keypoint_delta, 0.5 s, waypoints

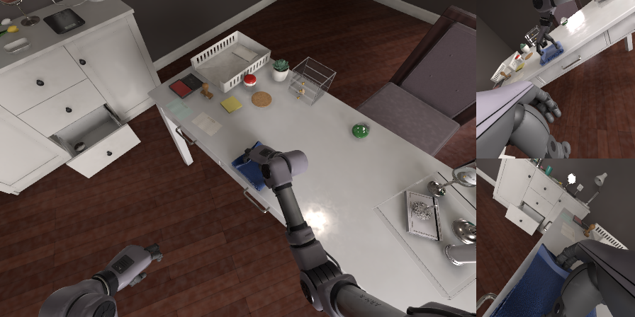R 67 751 361, -6 100 6, -68 -9 73, 83, tips 15 -4 124, 25 94 125, 5 94 125, -11 40 66, -27 37 59. L -259 697 13, 0 100 0, -54 0 -84, 40, tips 15 -19 124, 23 -74 125, 5 -74 126, -11 -40 66, -27 -38 59. Base. Head -20 62. Camera 1544, 0 88 47, 100 0 0

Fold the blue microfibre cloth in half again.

R494501505510499491495500507t500495500i500508500m500508500r500500499l500500500 L500500500498500496503500504t500500500i500499500m500499500r500500499l501501500 E499500
